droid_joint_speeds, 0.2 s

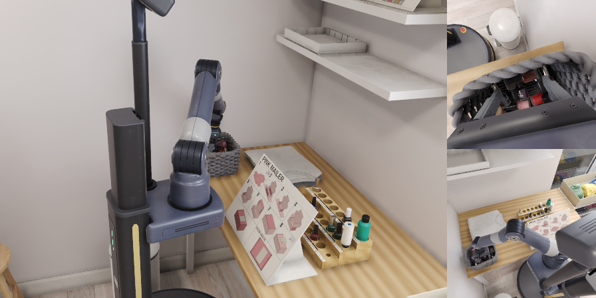R joints -54 58 70 14 53 53, 340 468 100, -16 12 -98, 14 99 10, 87. Torso joints 534. Base. Camera -482 -1271 1034, 42 80 -44, 89 -45 4

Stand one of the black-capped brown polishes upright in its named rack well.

[-0.02, 0.06, -0.03, -0.02, -0.02, 0.01, 0.21, 0.000, 0.000, 0.000, 0.00]
